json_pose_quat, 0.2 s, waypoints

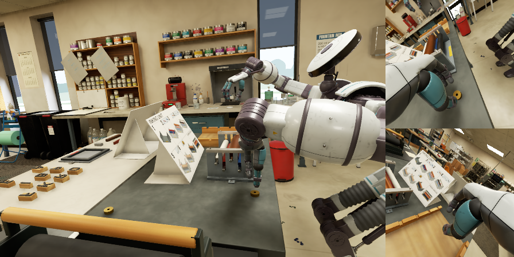R 647 -168 258, 21 14 -97, 81 53 25, 36, tips 21 30 153, 30 86 154, 6 86 154. L 511 501 62, 0 0 -100, -20 98 0, 39, tips 21 -28 153, 34 -87 154, 9 -88 154. Base. Camera 495 1222 401, 28 -93 -22, -96 -27 -8
{"right": {"position": [0.647, -0.168, 0.258], "rotation": [0.060, 0.472, 0.872, 0.110], "gripper": 0.036, "thumb": [0.021, 0.030, 0.153], "index": [0.030, 0.086, 0.154], "middle": [0.006, 0.086, 0.154]}, "left": {"position": [0.511, 0.501, 0.062], "rotation": [0.000, 0.102, -0.995, 0.001], "gripper": 0.039, "thumb": [0.021, -0.028, 0.153], "index": [0.034, -0.087, 0.154], "middle": [0.009, -0.088, 0.154]}, "base": [0.000, 0.000, 0.000]}

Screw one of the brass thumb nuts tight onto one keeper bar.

{"right": {"position": [0.647, -0.168, 0.259], "rotation": [0.063, 0.472, 0.872, 0.112]}, "left": {"position": [0.512, 0.501, 0.035], "rotation": [0.002, 0.102, -0.995, -0.002], "gripper": 0.041, "thumb": [0.021, -0.027, 0.154], "index": [0.034, -0.090, 0.155], "middle": [0.009, -0.090, 0.155]}}
